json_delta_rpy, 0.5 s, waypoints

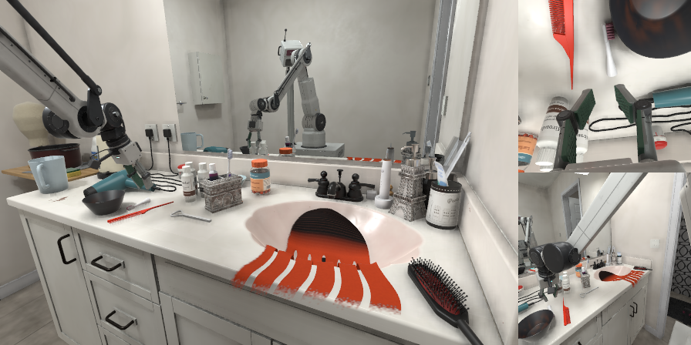R 625 176 73, 36 -3 -93, 2 100 -2, 30. Base. Camera 77 -582 325, 84 47 -26, 48 -88 -5

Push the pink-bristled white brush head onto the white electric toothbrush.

{"arm": {"position": {"x": -2.5, "y": 14.2, "z": -20.6}, "rotation": {"roll": 1.1, "pitch": 1.3, "yaw": 1.5}}}
